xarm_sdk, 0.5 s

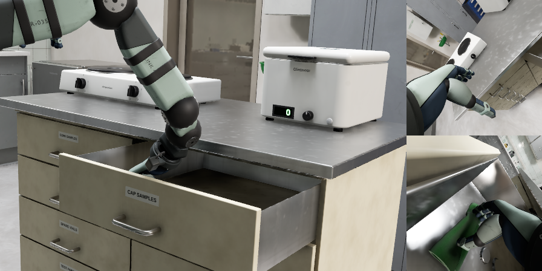R 455 -308 20, 0 -1 -100, 0 100 -1, 66, tips 12 0 104, 18 79 105, 4 78 105, -11 75 102. L 460 34 338, 0 0 -100, -100 0 0, 81, tips 13 10 103, 18 -89 104, 3 -89 105, -11 -90 102. Camera -291 -1030 388, 78 59 -20, 61 -79 5
right.set_servo_cartesian([454.9, -308.0, 20.1, -179.7, -0.3, -180.0])
right.set_gripper_position(694)
right.move_thumb(12.1, 0.3, 103.7)
right.move_index(18.0, 79.4, 105.1)
right.move_middle(3.7, 78.2, 105.0)
right.move_ring(-10.6, 75.1, 101.8)
left.set_servo_cartesian([459.7, 34.2, 337.9, 179.9, 0.1, -90.0])
left.set_gripper_position(850)
left.move_thumb(12.6, 10.3, 103.3)
left.move_index(17.8, -89.0, 104.3)
left.move_middle(3.4, -89.5, 105.3)
left.move_ring(-10.6, -90.1, 102.1)

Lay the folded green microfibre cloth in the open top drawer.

right.set_servo_cartesian([455.0, -308.1, 28.1, -179.6, -0.4, -180.0])
right.set_gripper_position(850)
right.move_thumb(12.0, -11.7, 102.8)
right.move_index(17.1, 88.2, 103.9)
right.move_middle(3.1, 91.2, 104.1)
right.move_ring(-10.6, 84.6, 101.9)
left.set_servo_cartesian([460.1, 34.2, 337.7, 179.9, 0.2, -90.0])
